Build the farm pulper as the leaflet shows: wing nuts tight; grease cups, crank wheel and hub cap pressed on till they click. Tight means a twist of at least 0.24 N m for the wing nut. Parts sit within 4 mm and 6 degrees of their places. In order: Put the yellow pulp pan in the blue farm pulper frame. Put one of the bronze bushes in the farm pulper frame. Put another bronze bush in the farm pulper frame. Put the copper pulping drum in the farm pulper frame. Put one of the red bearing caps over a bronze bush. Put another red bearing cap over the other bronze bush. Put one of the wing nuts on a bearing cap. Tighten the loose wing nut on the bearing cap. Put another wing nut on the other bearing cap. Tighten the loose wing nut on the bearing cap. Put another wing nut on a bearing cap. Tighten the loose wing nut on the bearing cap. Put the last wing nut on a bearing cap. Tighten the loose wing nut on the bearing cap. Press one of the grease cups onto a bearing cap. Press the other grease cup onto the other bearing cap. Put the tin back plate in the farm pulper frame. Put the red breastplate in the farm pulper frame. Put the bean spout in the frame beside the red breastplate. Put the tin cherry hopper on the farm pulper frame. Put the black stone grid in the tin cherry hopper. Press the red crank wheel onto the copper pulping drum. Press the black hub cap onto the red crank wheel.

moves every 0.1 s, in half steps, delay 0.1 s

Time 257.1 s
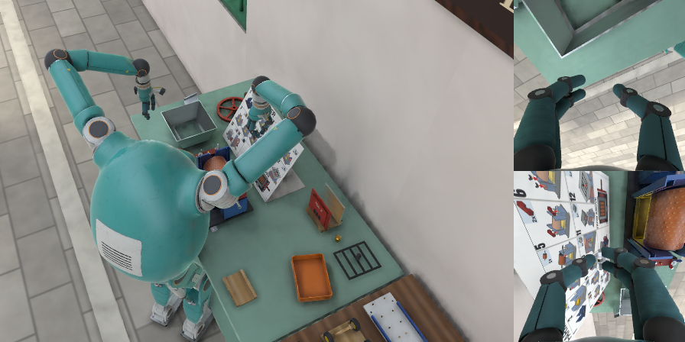C551 R515834568500600500411500455007t500486645i512510646m488510646e542752502 L398853615500600500495500400040t500529645i512472647m488472647e335768586

hold
hold
hold
B497500500
B488500500
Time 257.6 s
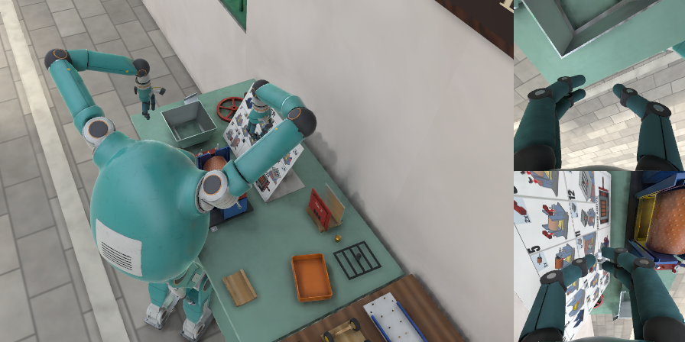C551 R515836568500600500411500454007t500486645i512510646m488510646e543754502 L398854615500600500495500400040t500529645i512472647m488472647e335768586

B475500500
B462500499
B451501499
B443501499
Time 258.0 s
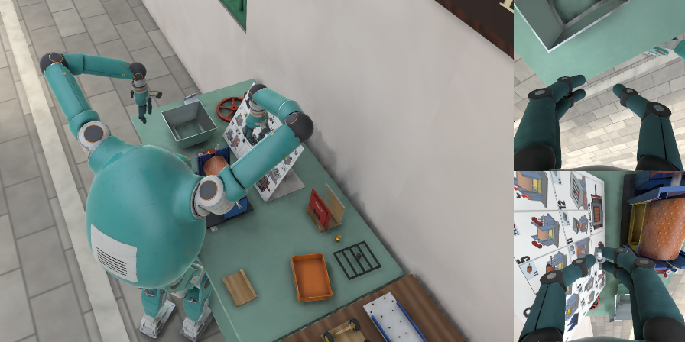C551 R511837560500600500411500454007t500486645i512509646m488510646e539754494 L394854607500600500495500400040t500529645i512472647m488472647e331768577

B439501499
B436501499
B436501499
B440501499
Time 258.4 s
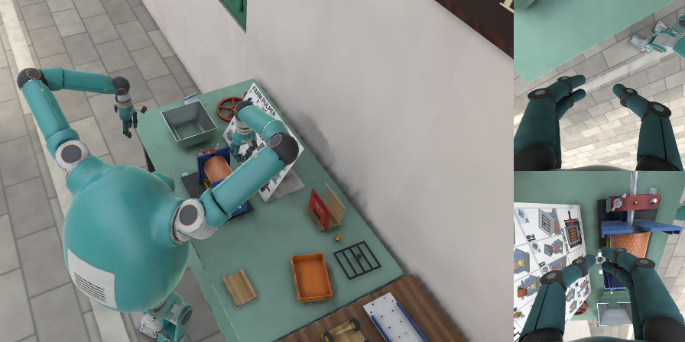C551 R498836537500600500411500455007t500486645i512510646m488510646e526754471 L382854584500600500495500400040t500529645i512472647m488472647e318768555

B446501499
B456501499
B466500499
B478500500
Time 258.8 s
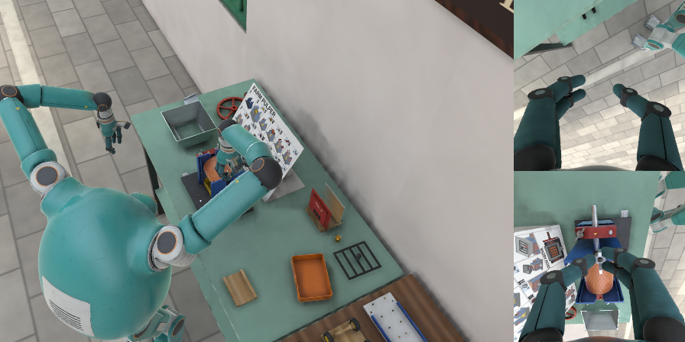C551 R486836515500600501411500455007t500486645i512510646m488510646e514754450 L370853563501600500495501400040t500529645i512472647m488472647e307768535

hold
R502502505
hold
hold
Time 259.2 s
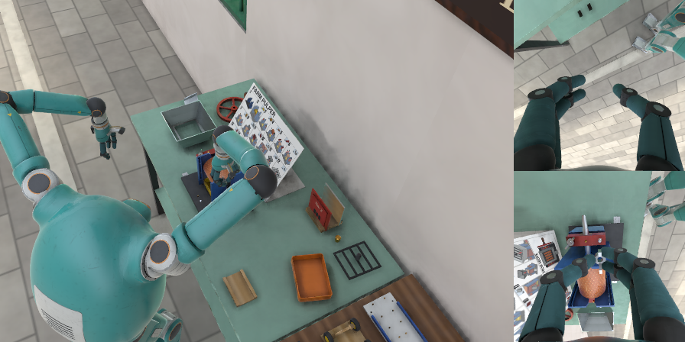C551 R484836510500600501411500455007t500486645i512510646m488510646e512753445 L368854558501600500495500400040t500529645i512472647m488472647e304768530

hold
hold
hold
hold
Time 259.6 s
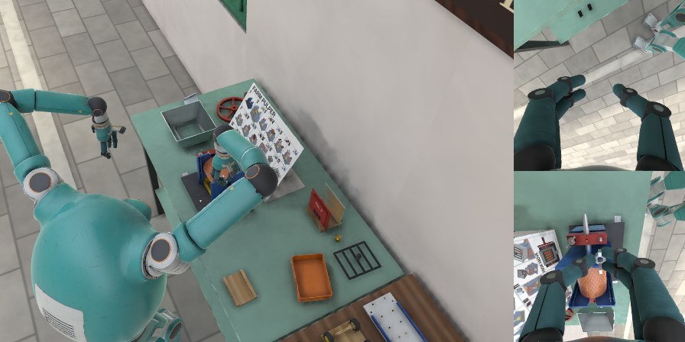C551 R484836511500600500411500455007t500486645i512510646m488510646e512753446 L368853559500600500494500400040t500529645i512472647m488472647e304768530

hold
hold
R494534495
R488568492
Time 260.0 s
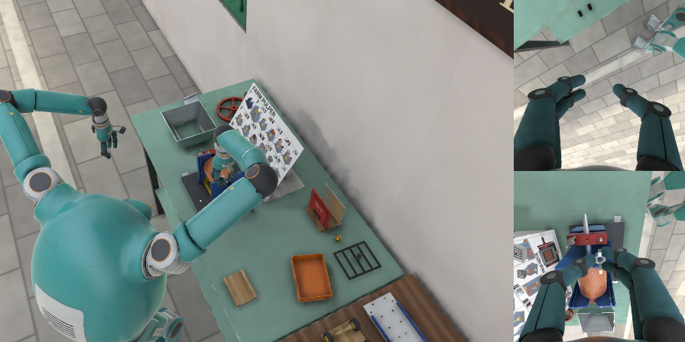C551 R484836511500600500411500455007t500486645i512510646m488510646e512754446 L368854559500600500495500400040t500529645i512472647m488472647e304768530

R490582493e502528525
R496568498e498524523
R498540499
R500512500500500500500
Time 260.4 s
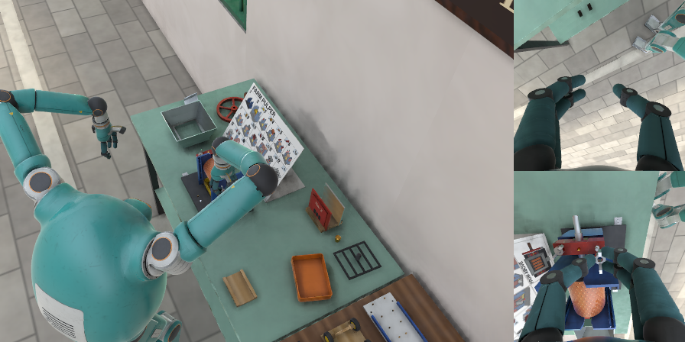C551 R482851510500600500411500455007t500486645i512509646m488510646e512759450 L368854559500600500495500400040t500529645i512472647m488472647e304768530

hold
hold
R500500500
hold
R504500502499498502500
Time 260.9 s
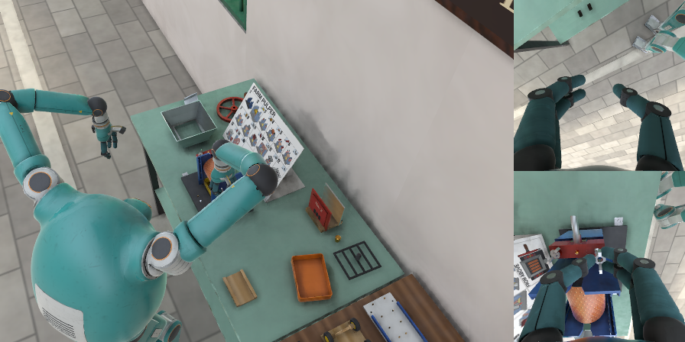C551 R482853510500600500411500455007t500486645i512509646m488510646e512760451 L368854559500600500494500400040t500529645i512472647m488472647e304768530

R509502504498498504500
R509506504498498504500
R506512501
R502510501
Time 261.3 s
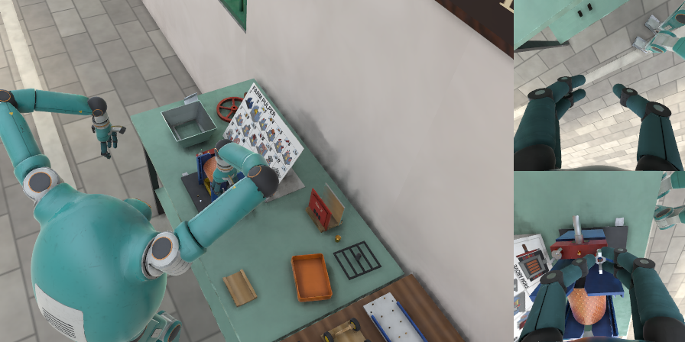C551 R483854510498600499411498454007t500486645i512509646m488510646e513761451 L368854559500600500495500400040t500529645i512472647m488472647e304768530

R500504500
hold
hold
R498508499498500499500
R498514499
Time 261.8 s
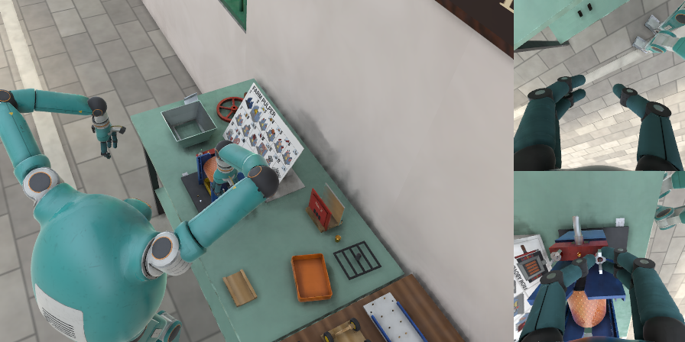C551 R484855510498600499411498454007t500486645i512509646m488510646e513762451 L368854559500600500495500400040t500529645i512472647m488472647e304768530

R498516499t500507498m500493497
R500514500
R501510498
hold
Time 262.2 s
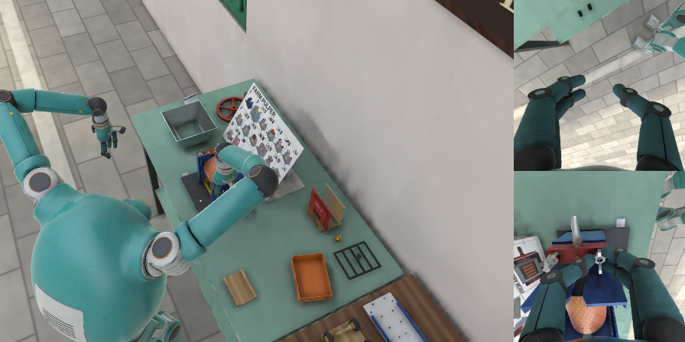C551 R483858510498600498411498454007t500486645i512509646m488509646e513763452 L368854559500600500495500400040t500529645i512472647m488472647e304768530

hold
Rt500506498i500496499m500495498
Rt500502500i500499500m500498500
Rt500499500i500501500m500501500
Rt500498500i500502500m500502500
Rt500497500i500504500m500504500
R500502500t500496500i500505500m500504500
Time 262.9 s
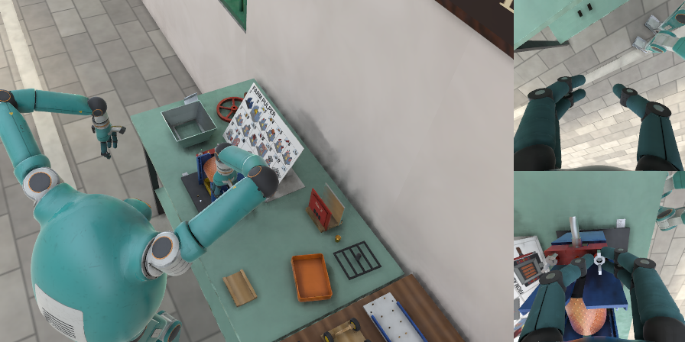C551 R483858510498600498411498454010t500483646i512510646m488511646e513764452 L368854559500600500495500400040t500529645i512472647m488472647e304768530

Rt500488499i500514500m500515500
Ri500515501m500515501
hold
Rt500496500
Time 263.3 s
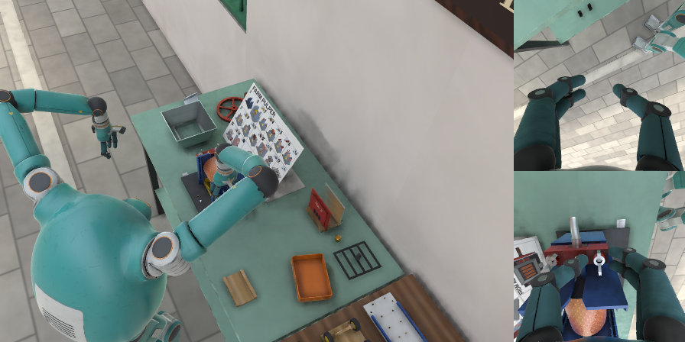C551 R483859510498600498411497454032t500474645i512523646m488524646e513764452 L368854559500600500494500400040t500529645i512472647m488472647e304768530

Ri500503500
Rt500496501
hold
Rt500495501
R500500500
R498498495500502500500
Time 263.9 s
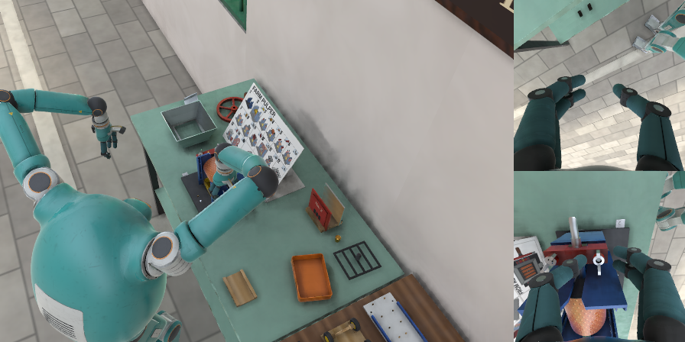C551 R483858510498600498411497454038t500473645i512528647m488527647e513764452 L368854559500600500495500400040t500529645i512472647m488472647e304768530

R496494489501502498500t500495501
R494494484503502499500
R490492482503502499500t500501500
R491494485e496484494
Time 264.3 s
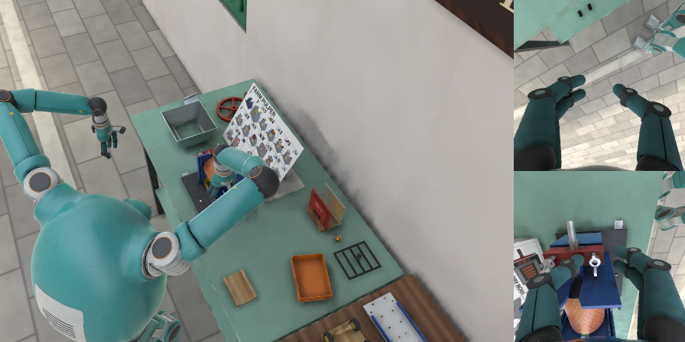C551 R482857507499600499411499455043t500468646i512528647m488527647e514762451 L368854559500600500494500400040t500529645i512472647m488472647e304768530

R492496488501500498500t500503500e495486498
R489498484
R487498481
R480500482
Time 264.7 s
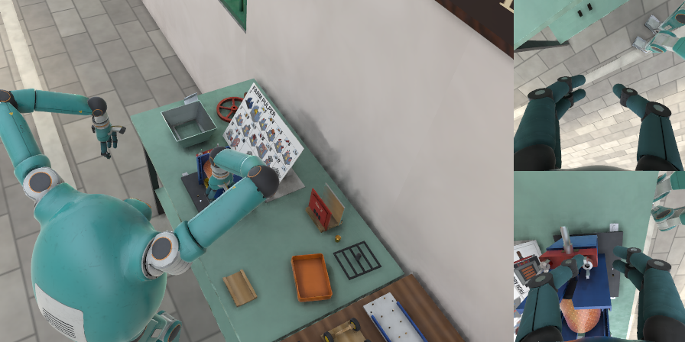C551 R480856504500600500411500455041t500469646i512528647m488527647e513760449 L368854559500600500495500400040t500529645i512472647m488472647e304768530

R472502485
R466502498t500504499
R466502511
R474500523t500505499
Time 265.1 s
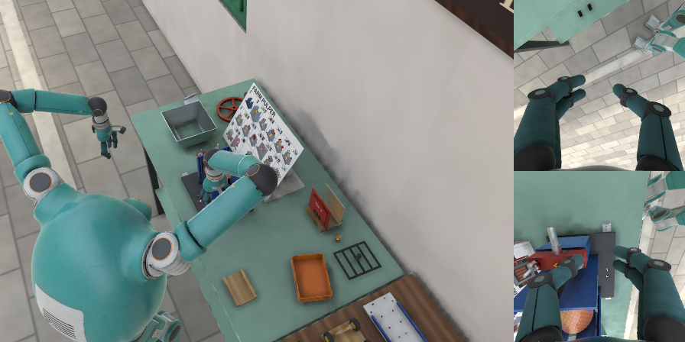C551 R475857503500600500411500455042t500469646i512528647m488527647e512759450 L368854559500600500494500400040t500529645i512472647m488472647e304768530

R483500532t500504499
R496500533
R508502532e491504516
R519500526t500498500
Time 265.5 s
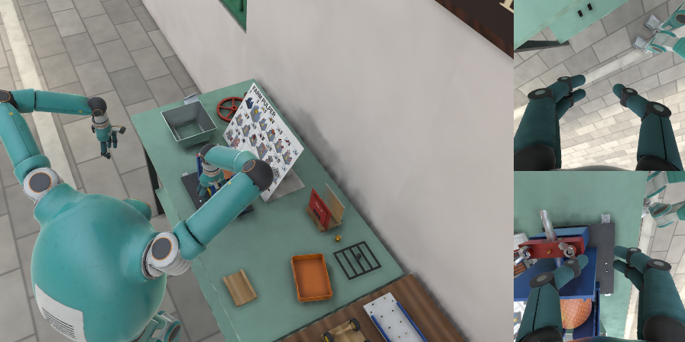C551 R472857508500600500410500455036t500475645i512528647m488527647e509760455 L368854559500600500495500400040t500529645i512472647m488472647e304768530

R526500516t500496501
R531500503t500495501
R533502491t500494501
R527502479t500493501
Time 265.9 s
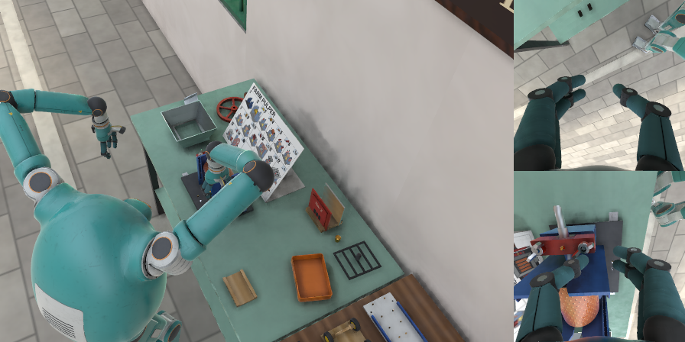C551 R477856511500600500411500455036t500475644i512528647m488527647e510761455 L368854559500600500495500400040t500529645i512472647m488472647e304768530

R518502469t500494501
R505502465t500495501
R493504466
R480502476t500501500
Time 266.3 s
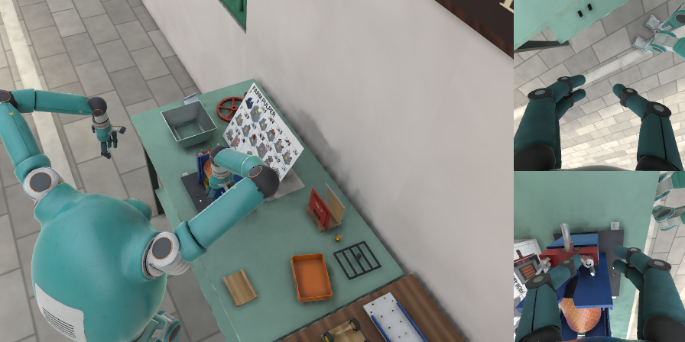C551 R480857505500600500411500455044t500466646i512528647m488527647e513761450 L368854559500600500494500400040t500529645i512472647m488472647e304768530

R472502485t500504500e487490509
R468502499t500505500
R469502510t500507500
R471502524t500507499
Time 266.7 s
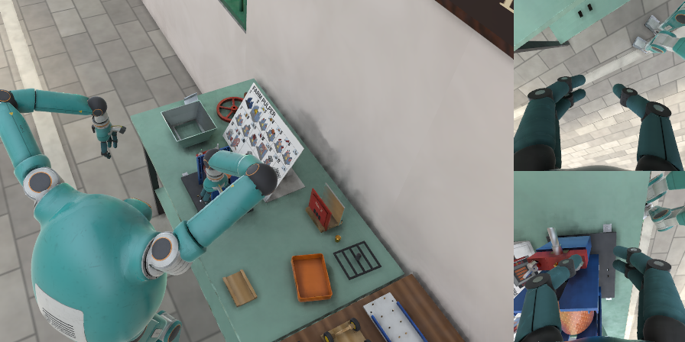C551 R475857502500600499410500456044t500466646i512528647m488527647e512759451 L368854559500600500494500400040t500529645i512472647m488472647e304768530

R478500539t500507499
R493502541t500505499
R507500534
R522500525t500499500
